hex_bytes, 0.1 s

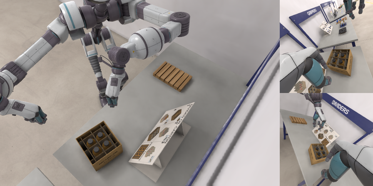R -474 858 439, 0 100 0, 99 0 -12, 18, tips 22 31 153, 23 85 155, 9 54 92. L -131 915 587, 0 100 -2, 13 2 99, 18, tips 21 -31 153, 23 -85 155, 8 -54 93. Base. Camera 1213, 1 82 57, 100 -1 0

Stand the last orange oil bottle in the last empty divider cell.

800800800800800800DA88008008008008008008008008007E58327E8800800800D8D800800800800800800800800800800800800
